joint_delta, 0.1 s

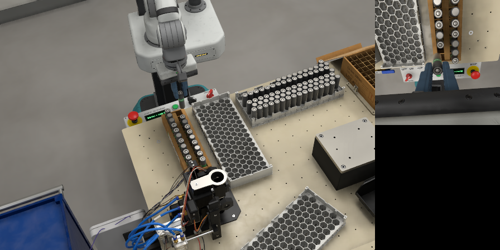R joints 2 14 115 0 51 -10, 501 -18 153, 0 0 -100, 14 -99 0, 17. Torso joints 430. Camera 1484 -107 1144, -65 6 -76, 21 97 -9

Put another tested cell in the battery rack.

R458482501501517541494
